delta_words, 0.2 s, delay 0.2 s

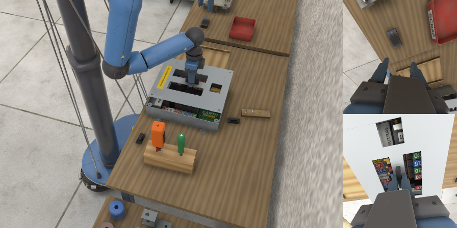R 90 976 994, 0 100 1, -30 1 -95, 14. L 177 935 1485, 0 100 0, 63 0 -78, 60. Base. Camera 1102, 0 78 63, 100 0 0

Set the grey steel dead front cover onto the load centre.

R left 9 down 1 near 25 tipaway 0 close 14 L right 0 B500500500
